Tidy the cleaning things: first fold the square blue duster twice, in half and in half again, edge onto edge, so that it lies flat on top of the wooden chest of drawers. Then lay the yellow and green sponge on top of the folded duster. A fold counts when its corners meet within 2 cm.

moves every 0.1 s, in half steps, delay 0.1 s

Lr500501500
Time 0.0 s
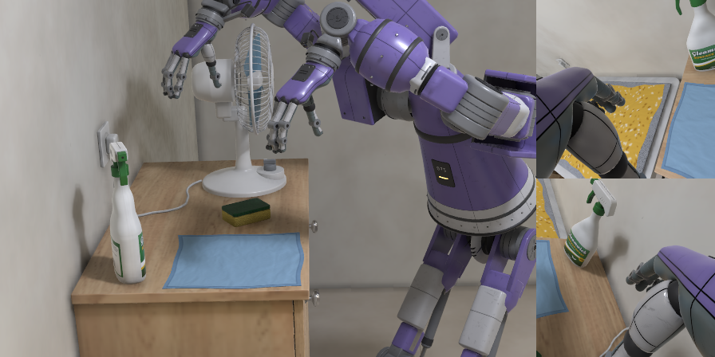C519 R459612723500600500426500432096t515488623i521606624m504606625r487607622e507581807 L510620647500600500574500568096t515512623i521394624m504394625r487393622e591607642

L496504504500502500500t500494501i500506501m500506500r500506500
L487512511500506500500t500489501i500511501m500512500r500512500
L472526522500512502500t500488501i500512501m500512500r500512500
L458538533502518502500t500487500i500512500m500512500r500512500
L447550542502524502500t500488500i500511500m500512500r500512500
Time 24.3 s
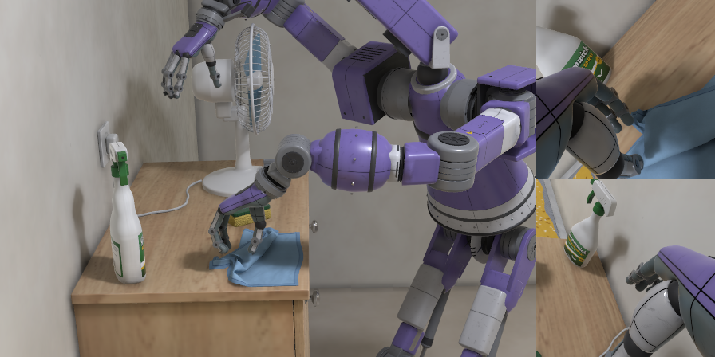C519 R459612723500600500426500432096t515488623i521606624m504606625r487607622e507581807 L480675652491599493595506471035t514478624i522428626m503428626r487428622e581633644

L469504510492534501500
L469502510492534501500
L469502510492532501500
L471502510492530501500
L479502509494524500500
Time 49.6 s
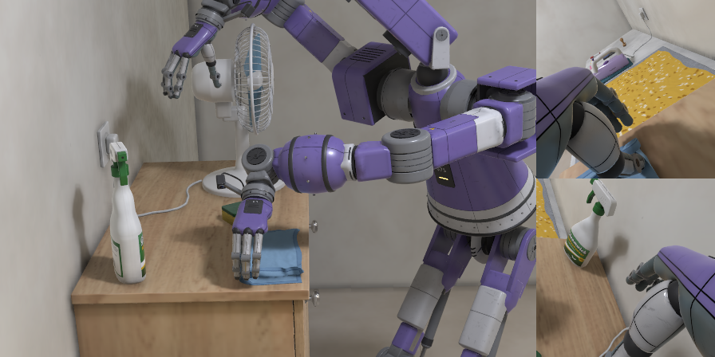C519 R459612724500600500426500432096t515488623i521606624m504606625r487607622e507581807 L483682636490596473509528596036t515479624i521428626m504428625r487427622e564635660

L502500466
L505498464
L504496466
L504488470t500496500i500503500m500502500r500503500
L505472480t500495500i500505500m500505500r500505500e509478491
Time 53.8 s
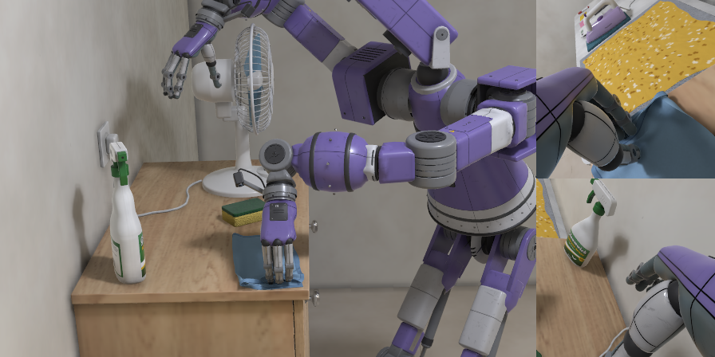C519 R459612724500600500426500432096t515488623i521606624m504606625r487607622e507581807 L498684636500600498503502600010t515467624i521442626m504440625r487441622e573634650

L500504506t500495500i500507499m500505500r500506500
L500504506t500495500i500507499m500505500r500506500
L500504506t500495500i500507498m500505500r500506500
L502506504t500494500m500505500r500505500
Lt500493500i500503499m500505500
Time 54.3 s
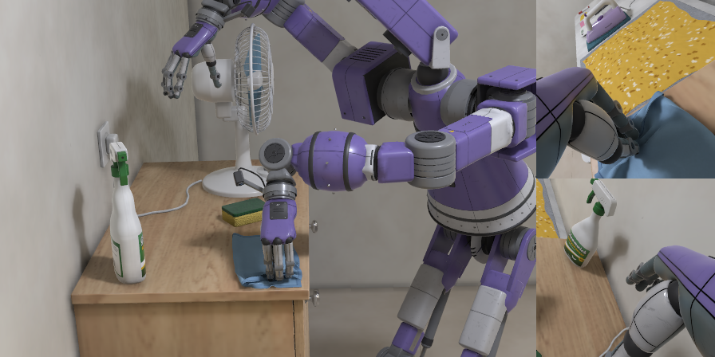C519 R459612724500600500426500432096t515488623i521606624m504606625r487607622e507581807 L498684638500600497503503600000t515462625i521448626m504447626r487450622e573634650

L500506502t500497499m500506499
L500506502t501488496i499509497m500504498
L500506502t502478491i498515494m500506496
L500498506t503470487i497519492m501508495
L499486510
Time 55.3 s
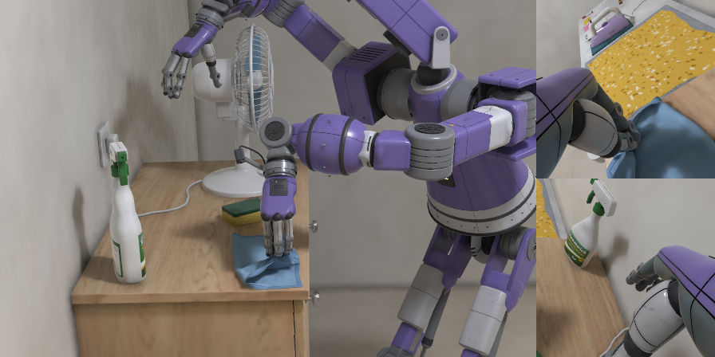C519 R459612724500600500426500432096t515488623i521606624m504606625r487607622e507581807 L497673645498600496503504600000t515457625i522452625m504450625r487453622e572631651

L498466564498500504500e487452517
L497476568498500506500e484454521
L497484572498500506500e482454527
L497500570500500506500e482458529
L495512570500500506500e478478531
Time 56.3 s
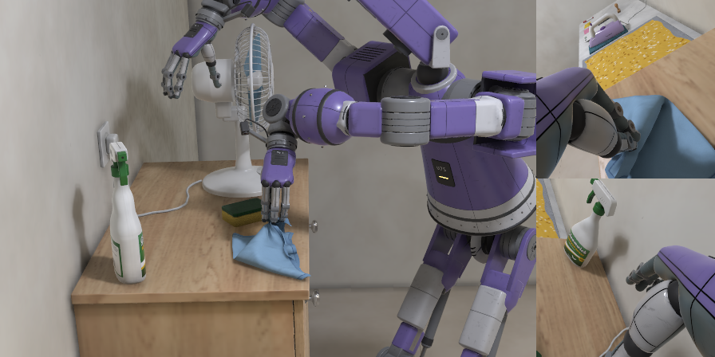C519 R459612724500600500426500432096t515488623i521606624m504606625r487607622e507581807 L496670678488599493502508600000t515457625i522452625m504450625r487453622e563619663

L500502504
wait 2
L500500500
L500500498
L501496490
L502492478500500498500e509482493
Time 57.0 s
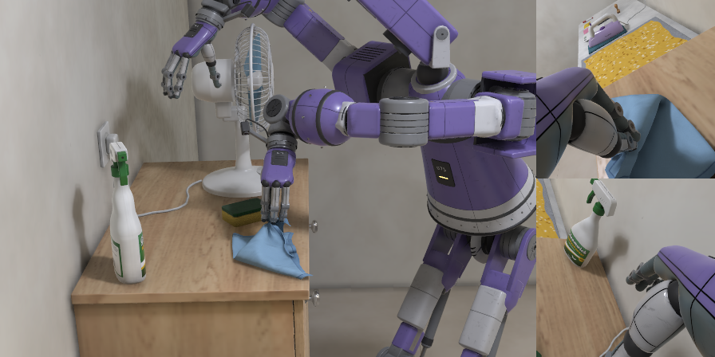C519 R459612724500600500426500432096t515488623i521606624m504606625r487607622e507581807 L496671679488599492502508600000t515457625i522452625m504450625r487453622e562619664

L501484462502500496500e515466489
L502478446502500494500
L502476436502500494500
L503478432502500494500
L505490430502500494500
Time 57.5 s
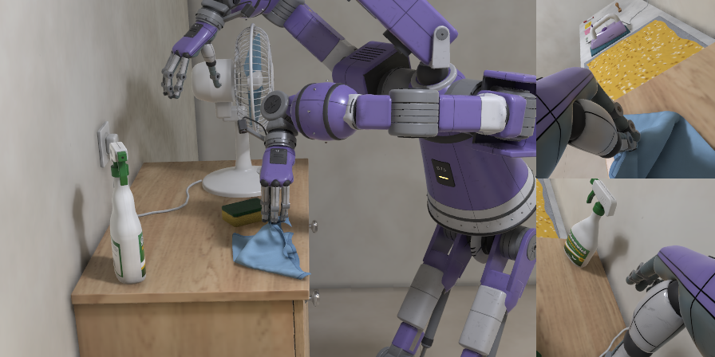C519 R459612724500600500426500432096t515488623i521606624m504606625r487607622e507581807 L496666666492599494503506600000t515457625i522452625m504450625r487453622e566614660

L505504432502500494500
L503518432500500494500
L503526434500500496500
L502532440502500496500
L504534448502500496500e507514488
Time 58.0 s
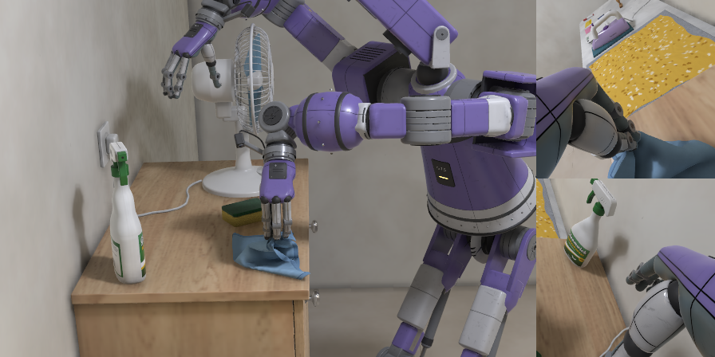C519 R459612724500600500426500432096t515488623i521606624m504606625r487607622e507581807 L497669648497600496503504600000t515457625i522452625m504450625r487453622e571616654

L503536458
L502536466500500498500
L500536474
L499532480500500498500
L501524484
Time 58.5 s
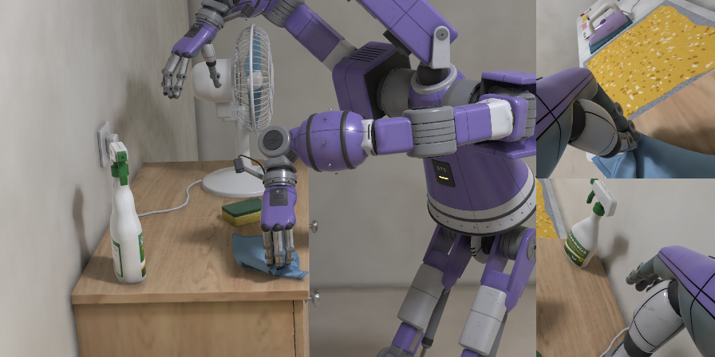C519 R459612723500600500426500432096t515488623i521606624m504606625r487607622e507581807 L498679639500600497503503600000t515457625i522452625m504450625r487453622e573621651

L501516490
hold
L500502498
L500500500
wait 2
Lt503476489i497513494m500507497
Lt502488494i498505497m500500498r500494500
Lt501505499i499491500m500490500r500488500
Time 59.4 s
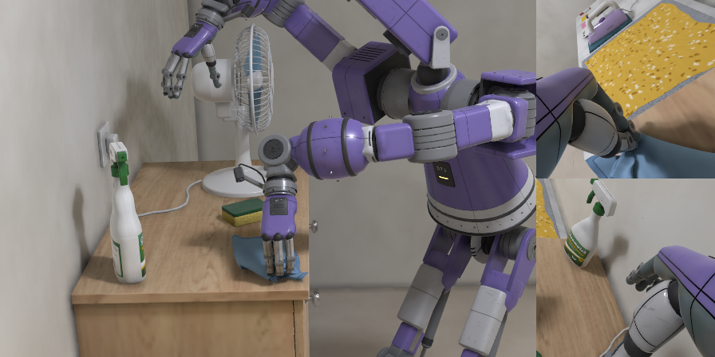C519 R459612723500600500426500432096t515488623i521606624m504606625r487607622e507581807 L498681637500600497503503600000t515457624i522452625m504450625r487453622e573623651

Lt501514500i501485501m501487500r500485500
Lt501516501m500487501r500489500
Lt500511501i500491500m500493500r500493500
Lt500504500
hold
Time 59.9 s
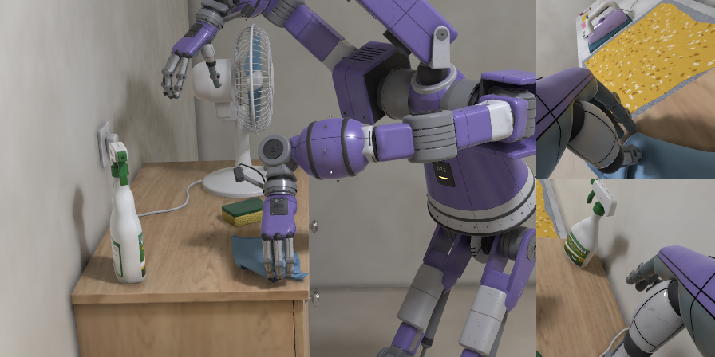C519 R459612723500600500426500432096t515488623i521606624m504606625r487607622e507581807 L498681637500600497503503600019t515471624i522437626m504436625r487437622e573623651

hold
hold
L500498500
L500494500
L500486498t500505500i500494500m500495500r500494500
L500472494t500511500i500489500m500489500r500489500
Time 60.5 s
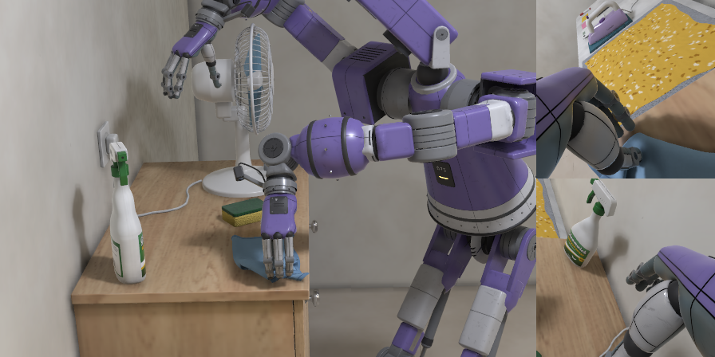C519 R459612723500600500426500432096t515488623i521606624m504606625r487607622e507581807 L498681637500600497503503600021t515471624i521436625m504435625r487435622e573623651

L498462494t500511500i500489500m500489500r500489500
L496464504500500504500
L491476517500502506500t500502500i500499500m500499500r500499500
L484490529499502510500t500505500i500495500m500495500r500495500
L479500541499502512500t500511500i500490500m500490500r500490500
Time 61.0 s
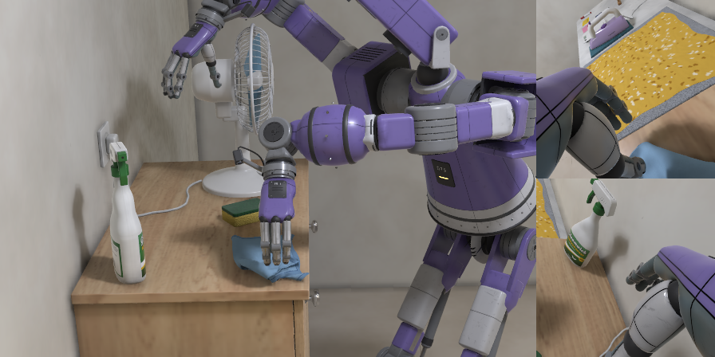C519 R459612723500600500426500432096t515488623i521606624m504606625r487607622e507581807 L496673638497600497504503600043t515482624i521424625m504424625r487424622e573619651

L479506545499502514500t500516500i500484500m500485500r500485500
L479508547499502514500t500518500i500483500m500483500r500483499
L479508547499502514500t500513500i500487500m500487500r500487499
L479508545499502514500
L479508547499504514500
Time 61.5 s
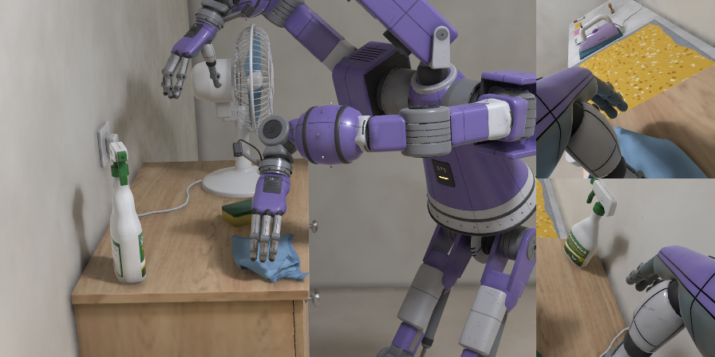C519 R459612723500600500426500432096t515488623i521606624m504606625r487607622e507581807 L490674650484599496505505600086t515504624i522403625m504403625r487403621e571621653

L479508545499504514500
L479508545499502514500e483502517
L479508545499502514500
L479508547499502514500
L479508547501502514500
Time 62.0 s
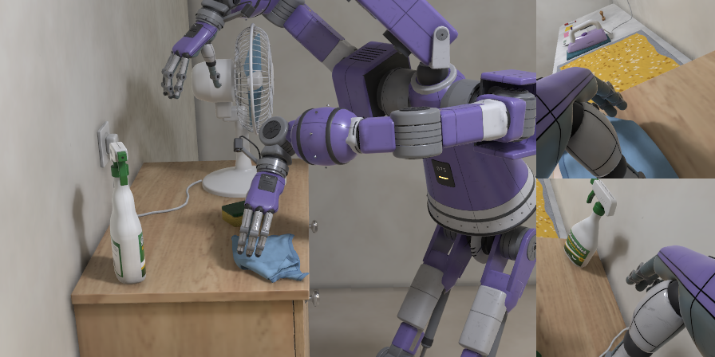C519 R459612724500600500426500432096t515488623i521606624m504606625r487607622e507581807 L484676662471596496507507600088t515505624i522401625m504402625r487401621e567623657

L479510543501502512500
L484516535499502510500
L488524525499502508500
L493528514
L498526504500502502500
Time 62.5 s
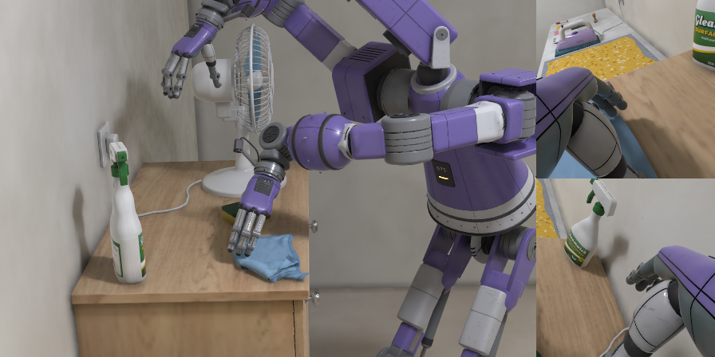C519 R459612724500600500426500432096t515488623i521606624m504606625r487607622e507581807 L479681672463593496508507599088t515505624i522401625m504402625r487401621e564627661

L499518492e504502496
L500512478500504500500
L499506464500508500500
L498504450500510500500
L496504444498510500500t498497500
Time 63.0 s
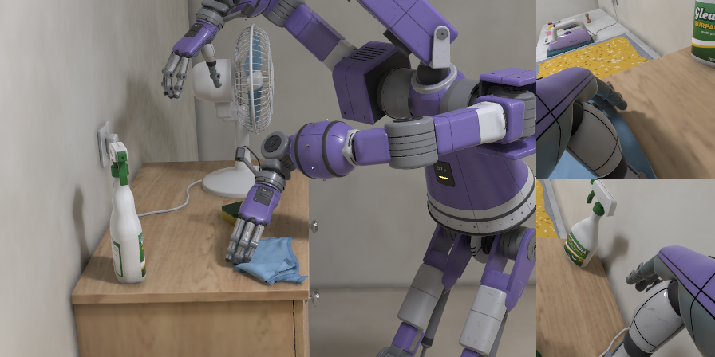C519 R459612724500600500426500432096t515488623i521606624m504606625r487607622e507581807 L479683667462592498512507599090t517507624i522401625m504402625r487401621e565628659

L496504440498512500500
L496504440500512498500t497496501
L496504440500512500500r500499501
L496504444498512500500t497496501e521498479
L497504452498510500500e519494483
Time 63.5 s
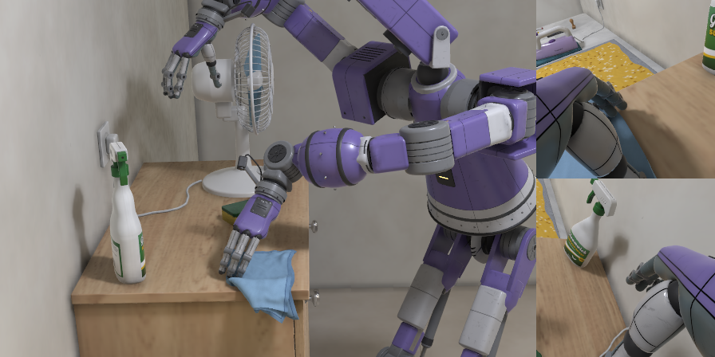C519 R459612724500600500426500432096t515488623i521606624m504606625r487607622e507581807 L477683652462592502523507597090t516506624i522401625m504402625r487401622e571629652

L499504464500508500500
L500504476t497496500
Lr500501500
L500506498498500500500
L500506498r500501499
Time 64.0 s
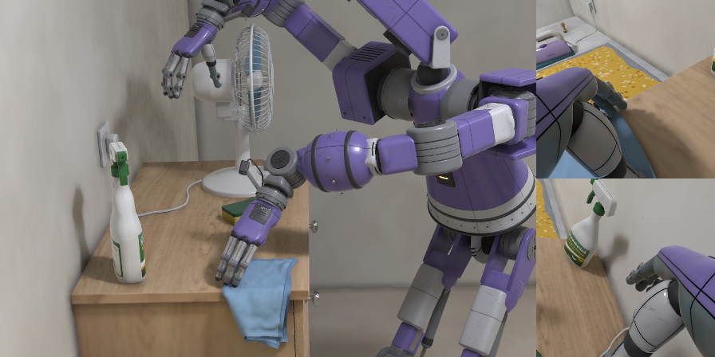C519 R459612724500600500426500432096t515488623i521606624m504606625r487607622e507581807 L477683646462592504527507596088t515504624i522401625m504402625r488401622e574628649

Lt497497501
hold
hold
hold
hold
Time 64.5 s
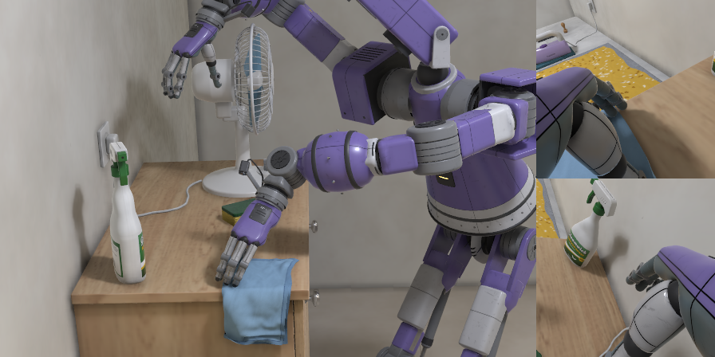C519 R459612724500600500426500432096t515488623i521606624m504606625r487607622e507581807 L477683646462592504527507596088t515504625i522401625m504402625r488402621e575628649

hold
L500506506
L501506516t497497500
L502506534
L501506548
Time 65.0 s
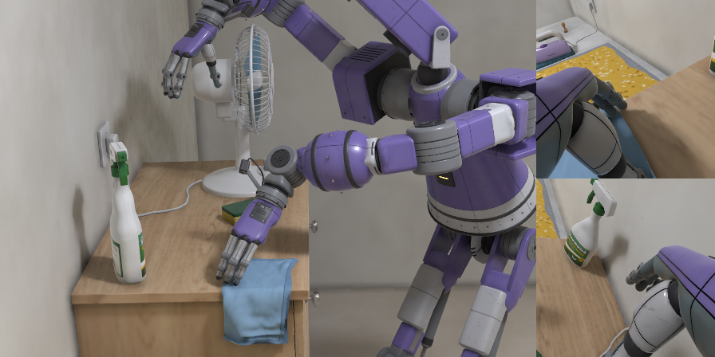C519 R459612723500600500426500432096t515488623i521606624m504606625r487607622e507581807 L477683648462592504527507596084t515501625i522401625m504402625r488402621e574628649

L500508556t498503499
L502508558t498504499
L504508560t498505499
L502506560t498506499e483494519
L502506560t498506499
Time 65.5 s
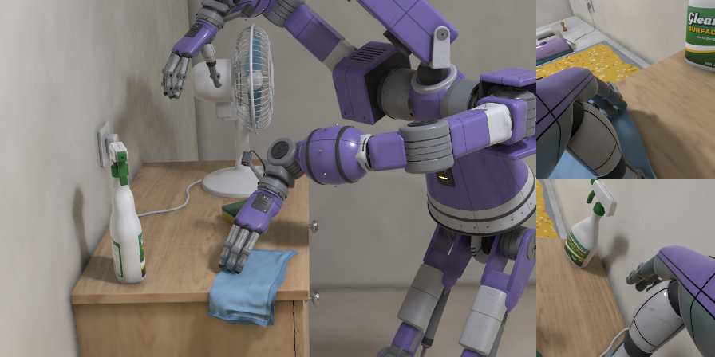C519 R459612723500600500426500432096t515488623i521606624m504606625r487607622e507581807 L478683662462592504527507596085t515501625i522401625m504402625r488402621e571628652

L502506560t498505499
L502506560
L502506558
L502502552
L503496542t500498500i499503500m500503500r500504500
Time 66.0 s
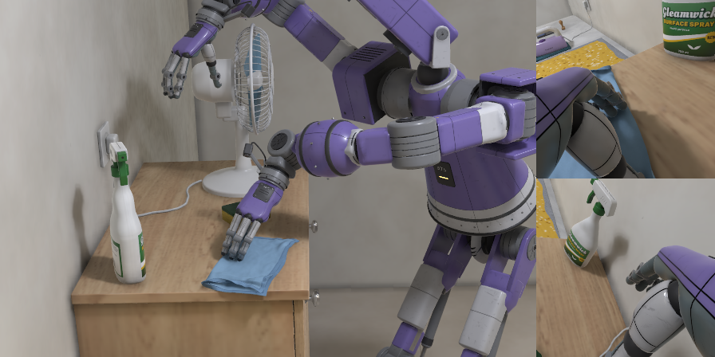C519 R459612723500600500426500432096t515488623i521606624m504606625r487607622e507581807 L479683676462592504527507596089t514506624i522401625m504402625r488402621e566628657

L502476524t501491500i499509500m500509500r500510500
L504456506498500498500t501487500i500513500m500512500r500513500e500472502
L509450483498500496500t501488500i500512500m500512500r500513500e511462491
L517456463499498492500t500487500i500512500m500512500r500513500
L522466445499498490500t500488500i500512500m500512500r500512500
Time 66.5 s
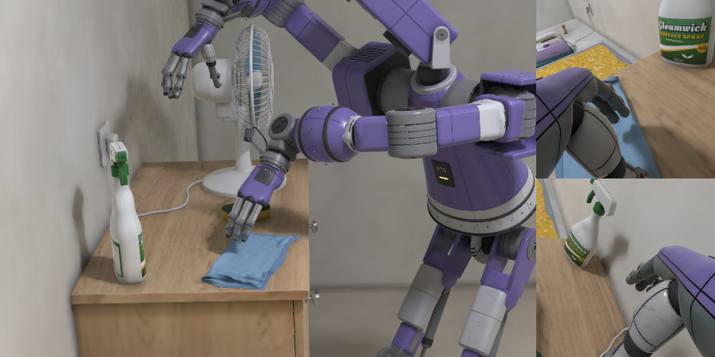C519 R459612724500600500426500432096t515488623i521606624m504606625r487607622e507581807 L480675678464593503527508596063t515493624i521416625m504415625r488417621e565623659

L524480438499498488500t500489500i500512500m500512500r500512500
L527484436499498486500t500490500i500511500m500512500r500506500
L527484436497498486500t500491500i500505500m500505500r500504500e526482478
L527484436497498488500t500499500r500503500e528480478
L527484434497496488500t501493499i500506499m500503500
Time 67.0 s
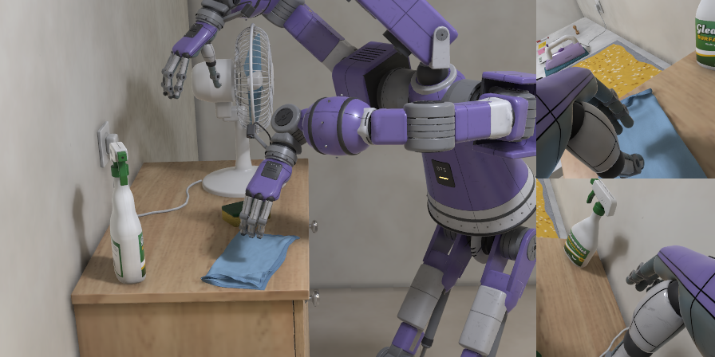C519 R459612724500600500426500432096t515488623i521606624m504606625r487607622e507581807 L487669661475597500526506596031t515477624i521431625m504431625r488430621e573619652

L526486438499498488500t500499500i500502500m500502500r500501500
L524486444499498488500t500497500i500502500m500501500r500501500
L519490457499498490500t501489498i500506499m500503499
L512492471498498494500t500499500i500501500m500501500
Li500498500
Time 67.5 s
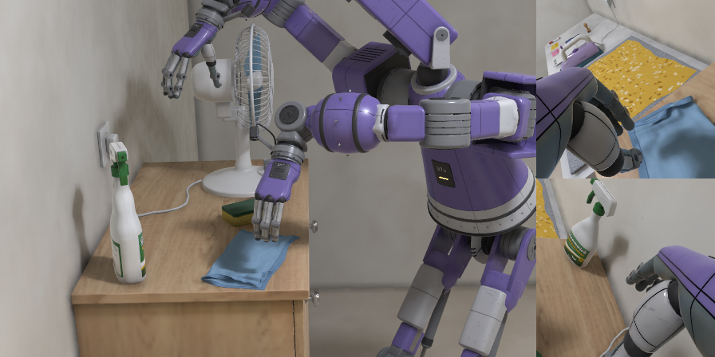C519 R459612723500600500426500432096t515488623i521606624m504606625r487607622e507581807 L494666647485599499524505597020t516470623i521437625m504433625r488432621e579616647

L500500496m500499501
hold
hold
L497502514498502500500
L494506530496504500500
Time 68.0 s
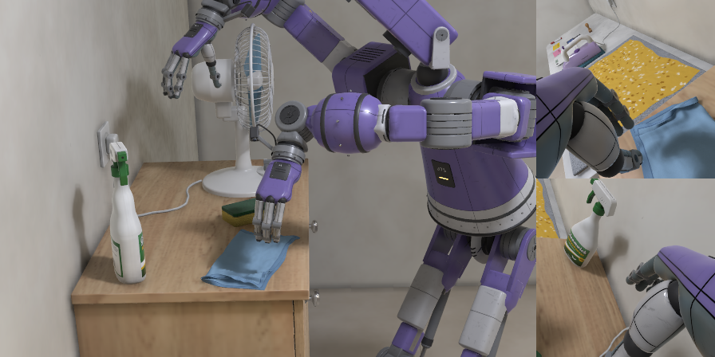C519 R459612723500600500426500432096t515488623i521606624m504606625r487607622e507581807 L494666646485599498524505597026t515474624i521433625m504433626r488432621e579616647

L490514553494508500500e481496517
L487520573492512501500e472496524
L484522585490512501500
L481524593490514501500
L481524593490514501500
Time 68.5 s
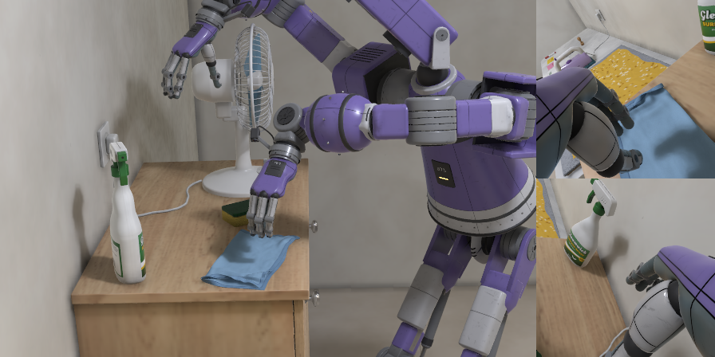C519 R459612723500600500426500432096t515488623i521606624m504606625r487607622e507581807 L491670663484598493533512594026t515474624i521433625m504433626r488432621e573616652

L484526591490514501500
L486530581492512501500e459510547
L487532565494510502500e469520536
L493534540496506502500e481540519
L497536520498504500500e490552505
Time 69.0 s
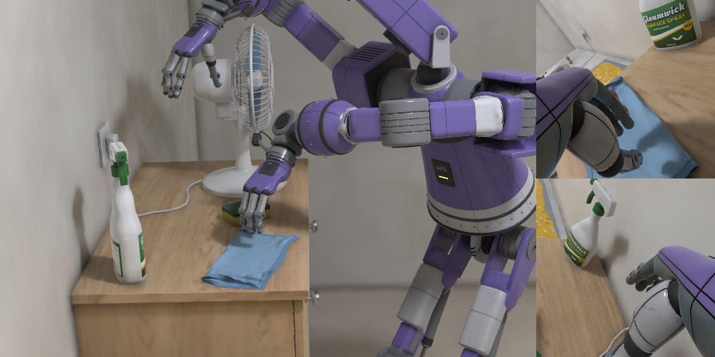C519 R459612724500600500426500432096t515488623i521606624m504606625r487607622e507580807 L487678684482597487542520588026t515474624i521433625m504433626r488432621e563619663

L498526506e496542500
L496516502e498530500
L494508504e496520506
L492502505e498516504
L492494503e496512506
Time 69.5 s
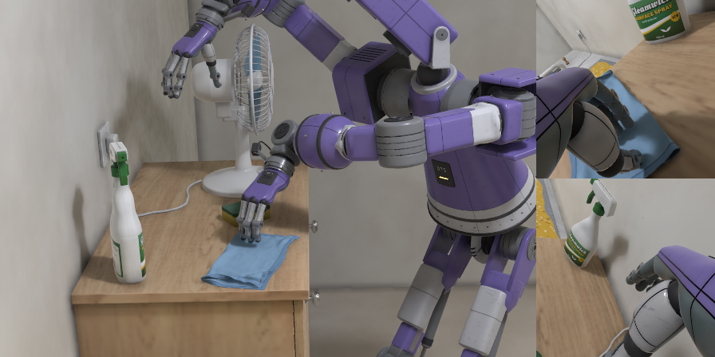C519 R459612724500600500426500432096t515488623i521606624m504606625r487607622e507581807 L486683686482597487543520588026t515474624i521433625m504433626r488432621e561629664

L494488504e498508504
L496472502
L498464500
L500464500
L500474500
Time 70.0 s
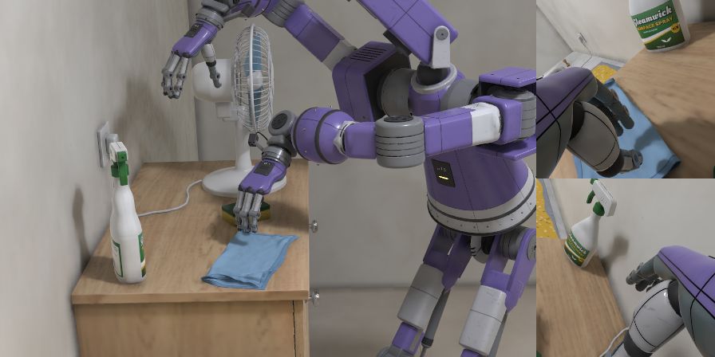C519 R459612723500600500426500432096t515488623i521606624m504606625r487607622e507581807 L485677686482597487543520588026t515474624i521433625m504433626r488432621e561629665

L500486500
hold
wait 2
L506508496
L515516491
L519526489
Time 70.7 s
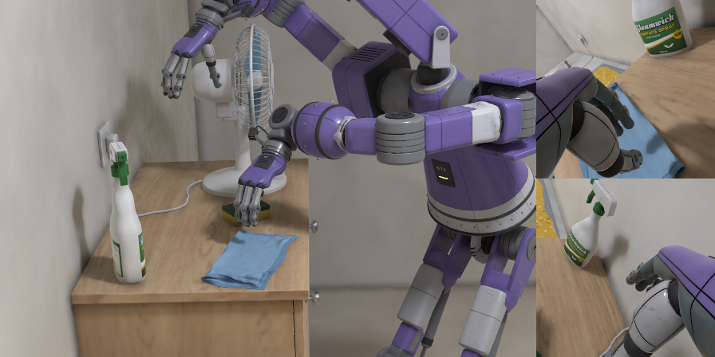C519 R459612724500600500426500432096t515488623i521606624m504606625r487607622e507581807 L485674686482597487543520588026t515474624i521433625m504433626r488432621e561628664

L517534489
L508534495
L502528500
L496516502
L494508504
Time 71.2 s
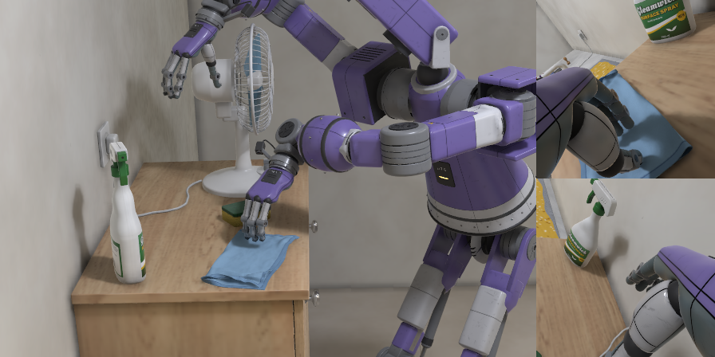C519 R459612723500600500426500432096t515488623i521606624m504606625r487607622e507581807 L488682684482597487543520588026t515474624i521433625m504433626r488432621e563632662

L490502505
L487500507
L489496507
L492488503t500501501
L496472502
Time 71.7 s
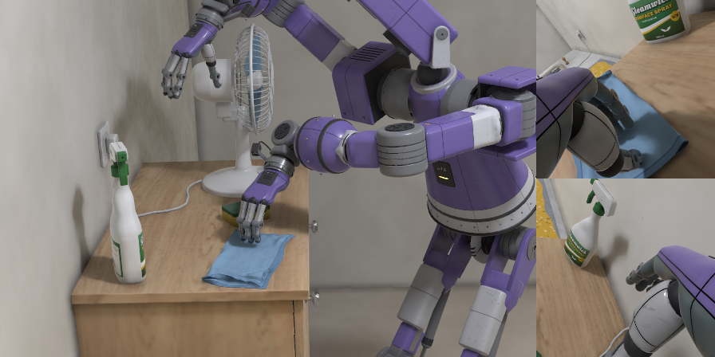C519 R459612724500600500426500432096t515488623i521606624m504606625r487607622e507581807 L486683686482597487544520588025t515473624i521433625m504433626r488432621e562633664

L498462502
L500464500
L500474500
L500488500
hold
